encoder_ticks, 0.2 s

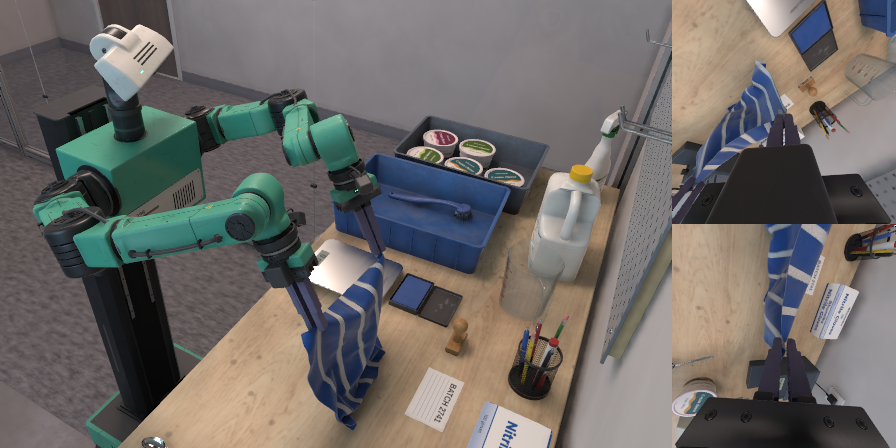R joints 113 34 -93 56 -90 84 -76, 625 -174 1147, 44 0 -90, 89 16 44, 8. L joints 111 16 -90 72 85 -86 -158, 626 50 1149, 45 -1 -89, 51 83 25, 2. Torso joints 760. Camera 936 -700 1807, -38 71 -60, 87 49 3
3333,2430,987,2686,1028,3003,1180,8,3310,2225,1020,2867,3018,1069,253,2,760

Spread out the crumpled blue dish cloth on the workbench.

3330,2490,951,2805,1051,3009,1247,8,3284,2285,1023,2990,3036,1054,286,3,759
